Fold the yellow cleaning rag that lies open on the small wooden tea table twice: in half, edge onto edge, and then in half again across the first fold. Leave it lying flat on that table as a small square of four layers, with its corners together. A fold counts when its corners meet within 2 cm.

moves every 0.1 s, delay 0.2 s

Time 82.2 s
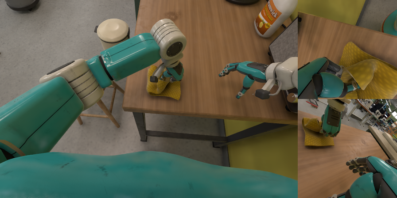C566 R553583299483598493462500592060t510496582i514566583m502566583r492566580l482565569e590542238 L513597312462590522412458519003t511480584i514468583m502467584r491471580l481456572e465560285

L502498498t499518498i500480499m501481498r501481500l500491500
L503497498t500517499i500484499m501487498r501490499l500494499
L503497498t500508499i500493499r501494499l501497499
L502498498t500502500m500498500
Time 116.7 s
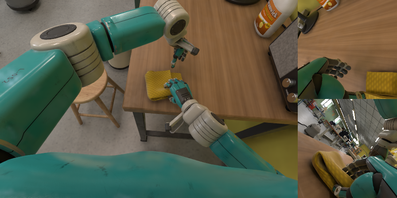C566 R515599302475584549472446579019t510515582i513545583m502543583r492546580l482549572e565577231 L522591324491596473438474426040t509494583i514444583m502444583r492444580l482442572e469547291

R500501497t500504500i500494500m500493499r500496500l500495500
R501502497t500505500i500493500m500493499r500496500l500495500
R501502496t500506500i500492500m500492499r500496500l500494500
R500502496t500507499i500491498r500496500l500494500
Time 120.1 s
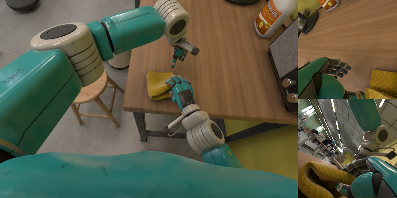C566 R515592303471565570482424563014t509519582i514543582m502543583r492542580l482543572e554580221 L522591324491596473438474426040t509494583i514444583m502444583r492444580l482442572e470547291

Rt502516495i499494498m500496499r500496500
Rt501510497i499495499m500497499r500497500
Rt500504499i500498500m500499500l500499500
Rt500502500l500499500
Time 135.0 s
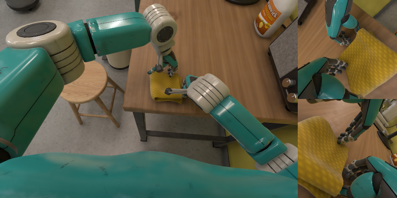C566 R527602304489599499523503597017t510517582i514544583m503544583r491545581l482546572e564575248 L510593316460591494410459484061t510505582i513434582m503434583r492434580l482434569e461545292

hold
L499499499
Ri500502501
hold
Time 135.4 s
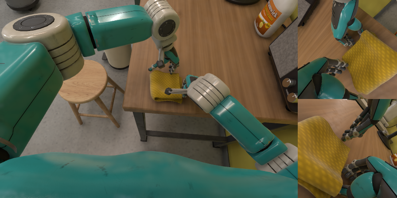C566 R527601304489599499523503597016t510518582i514544583m503544583r491545581l482546572e564575248 L510591317460591494410459484061t510505582i513434583m503434583r492434580l482434569e462544292

hold
L498500499
hold
Rt502499499i501503500
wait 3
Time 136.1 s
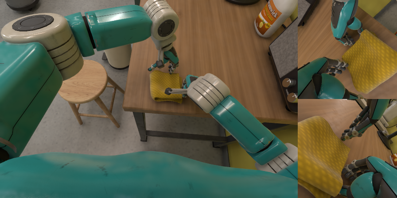C566 R527601304489599499523503597017t510518582i514544583m503544583r491545581l482546572e564575248 L510591317460591494410459484061t510505582i513434583m503434583r492434580l482434569e462544292

R500497499i500502500m500499500r500496500l500496500 L500497500500498499500t500490500i500510500m500505500r500505500l500505502
R501493499501500500500t500510498i499496499m500497499r500494500l500494500e504496503 L500496501500495498500
R504491498507496499500t501519494i499490497m500494498 L501495503500492498500t500494499i500504499m500505500r500505500l500505502
R508492497513492497500t502523490i499487496m500493497 L502494503499490497500t500498499i500502499m500505500r500505500l500502501
R510493496516490496500t502517492i500489497m500494498r500497500l500498500 L503494504499488497500i501500500m500501500r500505500
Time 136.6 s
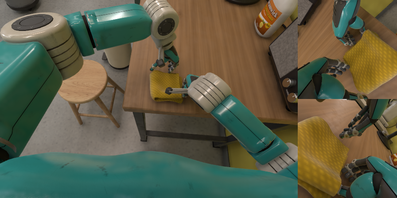C566 R528600304489599501522502597011t511522581i514543582m503542582r491541581l482542572e566574247 L510590317461592492410461480046t510496582i513443583m503438583r492438580l482441572e462544292

R510494496517490496500t498487505i501505502m500504502r500504500l500503500 L503495504500488497500t500490500i500505500m500503500
R510495496517490496500l500504500 L504496504500489497500t500499500i500501500l499499499
R510496496517491496500l500504500 L504497505500489497500m500503500
R511496497517491497500 L504498505500489497500
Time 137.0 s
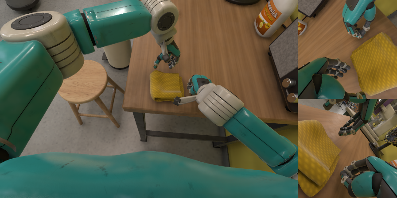C566 R532598304492598519510481598000t511533577i514538582m503537581r491539581l482540572e571571242 L511589319466593486413464467041t510494582i514444583m503441583r492443580l482442572e462543292

R507497498511494498500 L503498502500492498500i500499500
R502499498504497499500 Ll500499499
hold
hold
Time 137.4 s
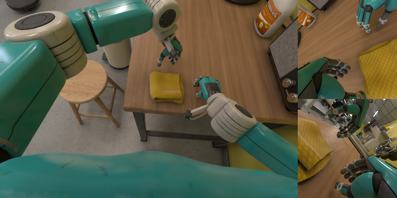C566 R536596303493592539497461592013t510519582i514542582m503542583r491543581l482544572e577567235 L514588321472594481417467455040t510494582i514444583m503444583r492443580l482443573e463543292

R502499498504498499500 L500500499500498499500
R505499498508495498500 L502500500500495498500
R508499497512493497500 L503501502500492498500
R510499497515492497500 L504501503500490497500
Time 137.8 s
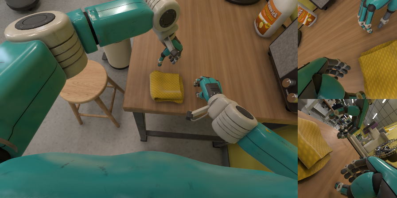C566 R536596303493591541495459591013t510519582i514542582m503542583r491543581l482544572e577567234 L514588321473594481418467454041t510494582i514444583m503444583r492443580l482444573e463543292

R510499497516491496500 L505502503500489497500
R510500497517490496500 L504502502500489497500
R510500497516490496500 L504502502500489497500
R509500498515491496500 L504501503500489497500
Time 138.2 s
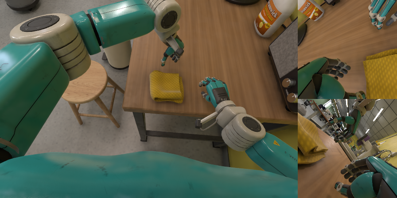C566 R540595303491581557483442580013t510519582i514542582m503543583r491543581l482544572e578565227 L516589323479595477423470443041t510494582i514444583m503444583r492443580l482444573e465544292

R510503498514492496500e439535475 L504501503500490497500
R511506496513492496500e437531488 L503501502500491497500
R508505495512493497500e458518501 L502501501501492498500
R504503497510494498500e478510507 L502501501501494499500
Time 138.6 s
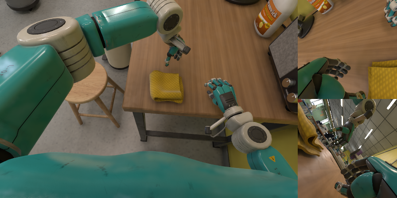C566 R545596303487568572470428562013t510519582i514542582m503543583r491543581l482544572e563575216 L518590324487596474432472432041t510494582i514444583m503444583r492443580l482444573e466545292

L502501500500496499500
R500500500502499499500 L500500499
hold
R499499499
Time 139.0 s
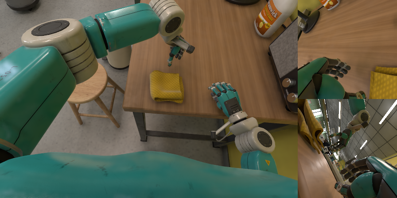C566 R547597302483558579463421550013t510519582i514542582m503543583r491543581l482544572e551580216 L520590325492596474438474426041t510494582i514444583m503444583r492443580l482444573e467546291

hold
hold
R498497499497502501500t500496500i500504500m500504500r500503500l500504500
R496494500493504501500t500485500i500516500m500514500r500512500l500514500
R495493500490505501500t500484500m500514500l499515500
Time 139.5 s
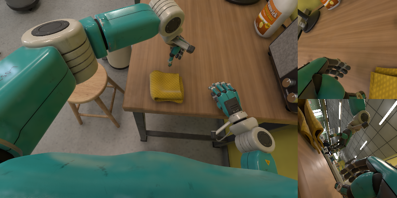C566 R547597302483558580463421549013t510519582i514542582m503543583r491543581l482544572e551580216 L520590325492596474438474426041t510494582i514444583m503444583r492443580l482444573e467546291

R493490502491504502500m500512500r500510500l500511499
R492490502491504502500r500507499e564467518
R490489500490506503500m500502500e571454535
R493493498485509503500
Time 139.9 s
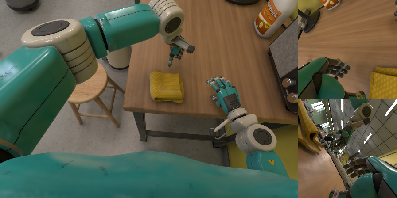C566 R545594303486568572469428561044t509504582i514558583m503558583r491556581l481560572e569572217 L520590325492596474438474426041t510494582i514444583m503444583r492443580l482444573e467546292

R494495498483510502500
R490496499482509501500 Lt500502500i500498500m500498500r500498500l500496499
R487496499483509501500 L499498497500502500500t500503500i500496500m500496500r500497500l499495498
R487498500483509502500 L500498496499504501500i500497500r500497500
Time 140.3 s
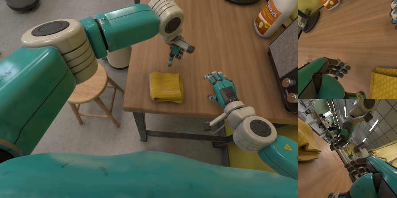C566 R542592303490579561478439576046t509503582i514558582m503559583r491560580l482560572e582560228 L520590325492596474438474426041t510494582i514444583m503444583r492443580l482444573e467546291

R487500501483508503500 L501499493498507502500m500498500
R487501501483508503500 L501499491498509503500l500498499
R487502501483509503500 L501499491498511503500
R487504501483509503500 L501500491498511503500
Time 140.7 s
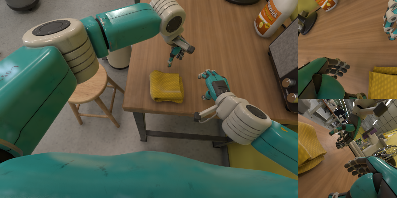C566 R537592303494591540490459591046t509502582i514558582m503559583r491560580l482560572e581562236 L520590324489596473434472430047t510497582i514441583m503440583r492440580l482441572e468545291

R489506501484508502500 L501501490498511503500
R490508501484508502500 L500501490498511503500
R491509501484509503500 L499502490497511503500
R492509501484509503500 L499503491497510503500
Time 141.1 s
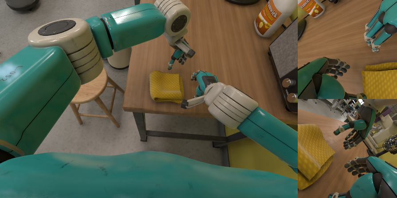C566 R533594303494598518503483598046t509502582i514558582m503559583r491560580l482560572e576567244 L521590321480594473426467442047t510497582i514441583m503440583r492440580l482441572e470545291

R491510501488506502500 L499504491498510503500
R490512500 L499504491498511503500
R491511499 L498505492498508502500
R493508499 L498507494
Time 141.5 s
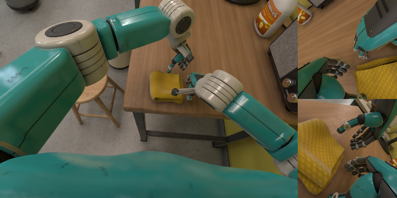C566 R529598303491600497515504599046t509502582i514558582m503559583r491560580l482560572e569570250 L521592317472592473419462455047t510497582i514441583m503440583r492440580l482441572e472546290

R495504499 L497506496
Ri500501500
R499501499
hold
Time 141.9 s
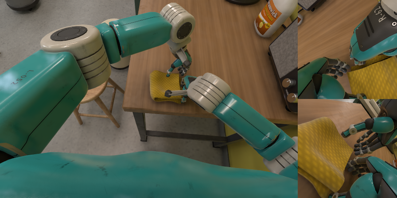C566 R526601303491599496515505599046t509502582i514558582m503559583r491560580l482560572e566572250 L521595316468591473417459461047t510497582i514441583m503440583r492440580l482441572e473547290

Ri500501501
L498499498501501500500
L497498498504502502500
L495498498506503503500
L493498499
